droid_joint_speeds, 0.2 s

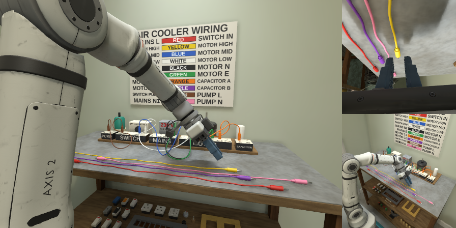R joints 13 6 109 -44 64 -82, 476 -238 52, -1 -64 -77, 100 -2 0, 17. Torso joints 200. Camera -55 -208 248, 97 22 -14, 22 -97 0

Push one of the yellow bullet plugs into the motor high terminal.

[0.11, 0.02, 0.05, -0.03, -0.12, -0.02, 0.84, 0.000]
